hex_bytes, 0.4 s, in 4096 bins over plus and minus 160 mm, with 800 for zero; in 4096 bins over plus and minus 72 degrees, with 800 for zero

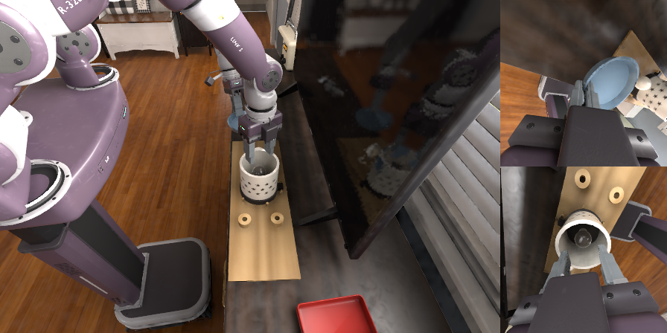R 20 450 453, 0 100 0, -83 0 -55, 51. L -49 541 766, 17 91 -38, 38 -41 -83, 7. Base. Camera 1540, -1 74 67, 100 1 0

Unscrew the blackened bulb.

7E17FCA6E800800800752800800800800800800F2D800800800
